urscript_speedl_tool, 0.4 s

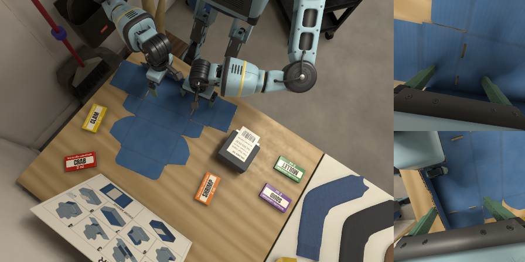R -96 882 455, -2 100 -4, -42 -4 -91, 110. L 43 951 415, 0 100 -1, -91 0 41, 110. Base. Camera 1766, 4 96 28, 100 -4 0

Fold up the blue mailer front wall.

speedl(in_tool([-0.003, -0.068, -0.002, 0.00, 0.00, 0.00]), a=5) # right
rq_move(0) # right
speedl(in_tool([0.000, 0.000, 0.000, 0.00, 0.00, 0.00]), a=5) # left
rq_move(0) # left
set_base([0.000, 0.000, 0.000])
